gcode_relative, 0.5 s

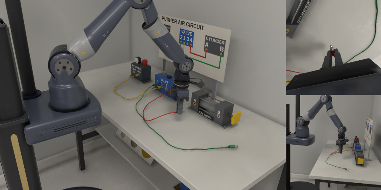R 506 -155 861, 0 0 -100, -47 -88 0, 11. Base. Camera -206 -975 1460, 48 76 -44, 85 -53 1

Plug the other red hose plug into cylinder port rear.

G91 G1 X79.4 Y45.2 Z-13.7 A0.3 B0.1 C28.3 S0.0
